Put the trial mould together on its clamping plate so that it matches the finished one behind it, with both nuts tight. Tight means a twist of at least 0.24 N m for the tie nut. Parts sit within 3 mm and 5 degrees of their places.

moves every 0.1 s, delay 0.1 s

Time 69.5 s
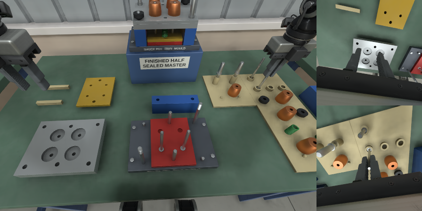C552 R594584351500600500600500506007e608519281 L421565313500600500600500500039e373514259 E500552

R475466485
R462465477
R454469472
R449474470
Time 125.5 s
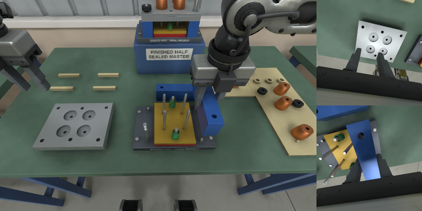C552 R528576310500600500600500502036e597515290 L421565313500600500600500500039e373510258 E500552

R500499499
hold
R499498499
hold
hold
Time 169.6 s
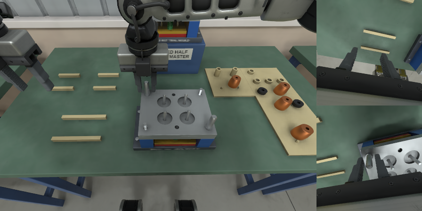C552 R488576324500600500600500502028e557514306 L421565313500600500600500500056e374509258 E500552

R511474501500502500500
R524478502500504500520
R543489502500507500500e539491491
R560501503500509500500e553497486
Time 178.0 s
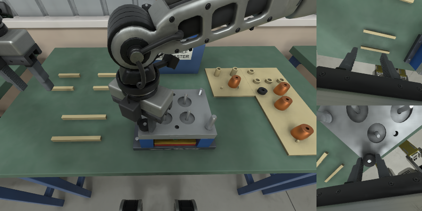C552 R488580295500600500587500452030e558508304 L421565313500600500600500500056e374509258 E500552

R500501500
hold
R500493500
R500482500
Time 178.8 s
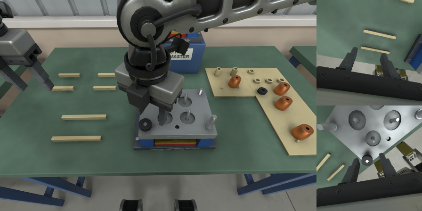C552 R498572299500600500587500452048e572505301 L421565313500600500600500500056e374509258 E500552

R558500527
R558503528
R558504528
R558505528
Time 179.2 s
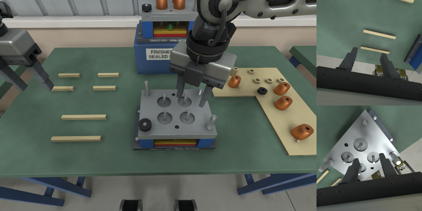C552 R523572312500600500588500452048e595511291 L421565313501600500600499500056e373509258 E500552

R558507528e534509474
R558508528
R557508528
R557510527
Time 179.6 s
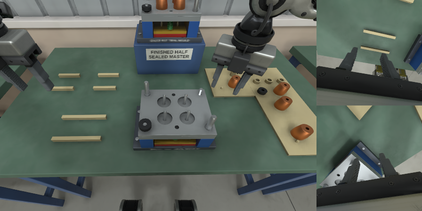C552 R548575324500600500587500452048e608516280 L421565313500600500600500500056e374509258 E500552

R557512528
R556514528
R555517527
R555520527e502508499
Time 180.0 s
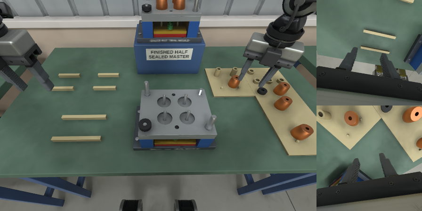C552 R573581336500600500587500451048e612521275 L421565313500600500600500500056e374509258 E500552

R550523525e499508503
R542528521e497511506
R530527515e496510507
R515522509
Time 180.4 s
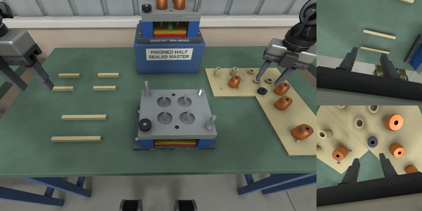C552 R594591346500600499587500451048e612525277 L421565313500600500600500500056e374509258 E500552

R504514505
hold
hold
R499500500
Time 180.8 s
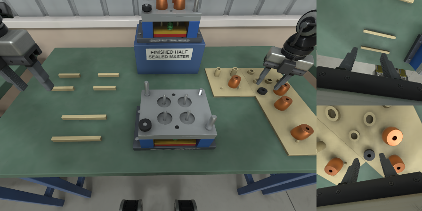C552 R597597347500600500588500452048e611526278 L421565313500600500600500500056e374509258 E500552

hold
R499505500
R499513499
R500517499
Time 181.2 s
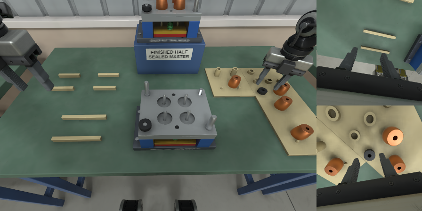C552 R596598347500600500587500452048e611527278 L421565313500600500600500500056e374509258 E500552

R500515500
R500511500
hold
R500502500500500500460
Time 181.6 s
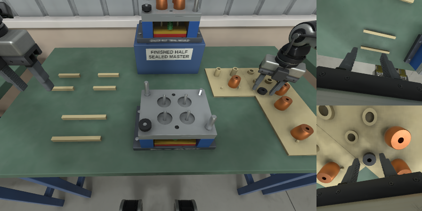C552 R596604347500600500587500452048e610529279 L421565313500600500600500500056e374509258 E500552

R499501500500500500460
R499500500500500500460
R500500500500500500490
R500494500500500500490 L506499498500496500487
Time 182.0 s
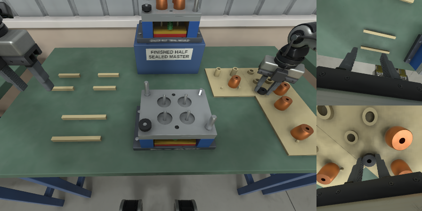C552 R596604347500600500587500452030e610529279 L421565313500600500600500500056e374509258 E500552

R500482500500500500490 L516496496500489500500
R496475498500490500500 L531495492500480500500
R487475496500472500500 L547497488500471500500
R481480494500459500500 L558501484500466500500e527471528
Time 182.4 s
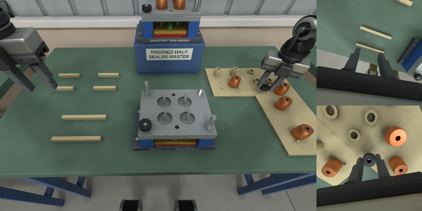C552 R595597346500600500593500462030e612526278 L431564310500600500597500522043e378504264 E500552

R478484493500454500500 L562504483500465500500e536468532
R477487492499453500500 L563505483500466500500e543470534
R476489492499452500500 L563507483500469499500e549473533
R476489492500452501500 L562509483500474499500e555477531
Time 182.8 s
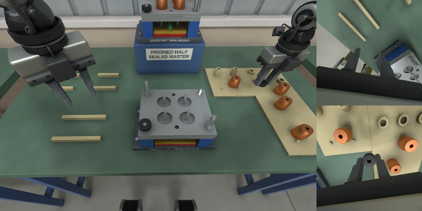C552 R585590343501600500595499531030e612524277 L458566303499600501574500567043e397490279 E500552

R476489492500453501500 L561510483499480499500e559482528
R475489492500453500500 L554511486500487499500e554489523
R474490492500452500500 L541511489500494499500e542496516
R474490492500452500500 L526509493
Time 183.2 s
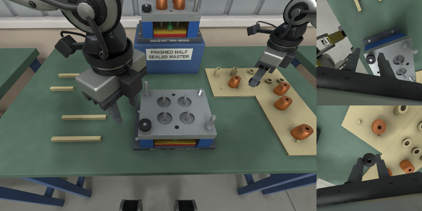C552 R574585340500600500551500586030e611522278 L482570296499600500554500584043e420485289 E500552

R474490492499452500500e495493505 L514506497
R473489491499452500500 L506503500
R472490491500453500500
R470490490500453500500
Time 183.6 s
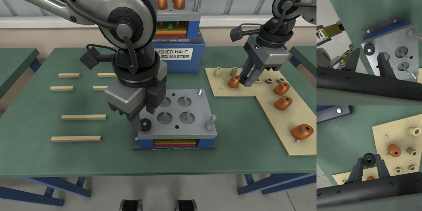C552 R563580336500600500480500598030e608520281 L488573295500600500554500584043e424485290 E500552

R469490490500453500500 L500500500
R466489489500452500500e487492512
R462489488500452500500
R458489486500459500500 L500500500
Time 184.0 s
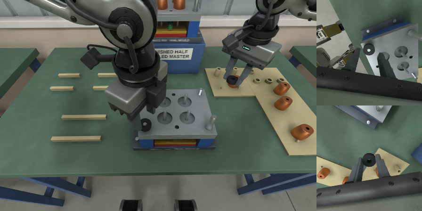C552 R548576331500600500420500560030e603517286 L488573295500600500554500584043e424485290 E500552

R453489485499472500500
R458492486499484500500
R472499491500493500500
R485504495
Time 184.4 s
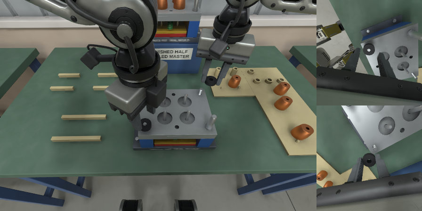C552 R530572325501600500403501526030e594515293 L488572295500600500554500584043e424485290 E500552

R494505498
R499504500
hold
hold
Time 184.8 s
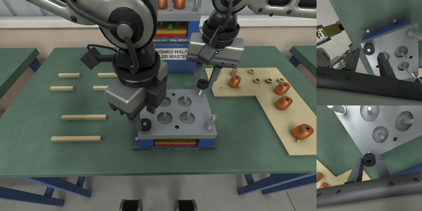C552 R527574324500600500403500526030e593516294 L488572295500600500554500584043e424485290 E500552

hold
R500501500 L500507500
R500502500 L500513499
R501503500 L500514499
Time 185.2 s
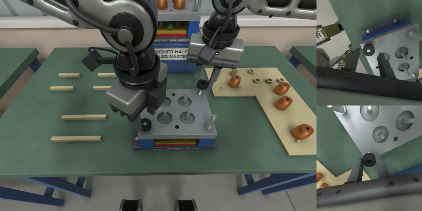C552 R527574324500600500403500526030e593516294 L488575295500600500554500584043e425486291 E500552

R501503500 L500511500
R500503500 L499508500
R499503500 L500506500
R499504500 L500504500
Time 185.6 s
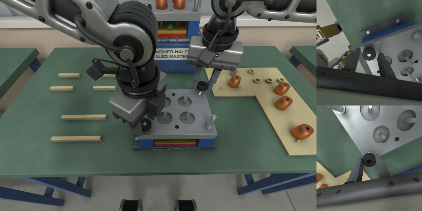C552 R527576324500600500403500526030e593517294 L488579295500600500554500584043e426488293 E500552

R500505500
R500506500
R500506500
R501505500
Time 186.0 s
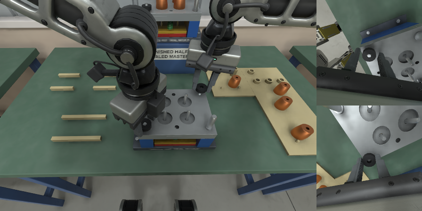C552 R527578324500600500403500526030e593518294 L488580295500600500554500584043e426488293 E500552

R500504500
hold
R500501500
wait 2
L500500500500500500460
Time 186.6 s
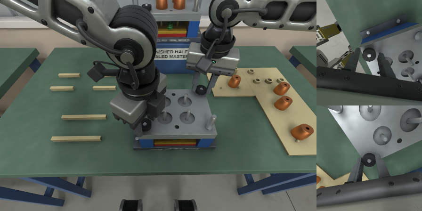C552 R528579324500600500403500526030e593519294 L488580295500600500554500584043e426488293 E500552

L500500500500500500460
L500500500500500500469
hold
R500501500500513500500 L500500500500513500500
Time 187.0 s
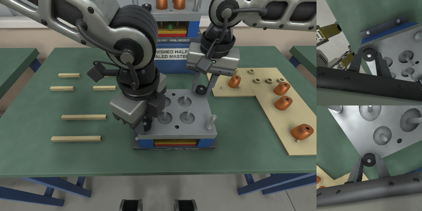C552 R528579324500600500403500526030e593519294 L488580295500600500554500584031e426488293 E500552

R500501500500537500500e501496499 L500500500500536500500
R500501500500553500500 L500500500500552500500
R500501500500557500500 L500500500500558500500
R500501500500558500500e500495499 L500500500500558500500
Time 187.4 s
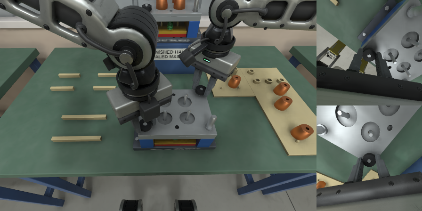C552 R528580324500600500442500581030e593518294 L488580295500600500595500531031e423493296 E500552

R500501500500558500500 L500500500500558500500
R500501500500558500500 L500500500500558500500e496510504
R500501500500558500500 L500500500500558500500
R500501500500558500500 L500500500500558500500
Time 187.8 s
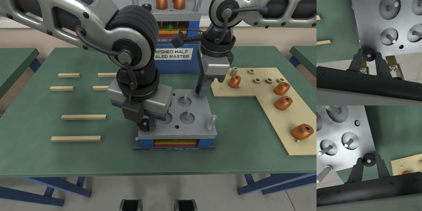C552 R528580324500600500525500597030e592516294 L488580295500600500584500447031e421499298 E500552

R500501500500559500500e500495499 L500500500500558500500
R500501500500559500500 L500500500500558500500
R500501500500558500500 L500500500500558500500e498509503
R500501500500558500500 L500500500500559500500
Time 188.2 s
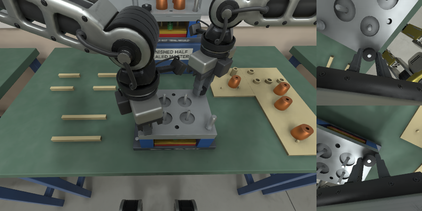C552 R528580324500600500591500542030e592514294 L488580295500600500513500401031e419504299 E500552

R500501500500558500500 L500500500500559500500
R500501500500558500500e498493499 L500500500500558500500e498507502
R500501500500558500500 L500500500500558500500
R500501500500558500500 L500500500500558500500
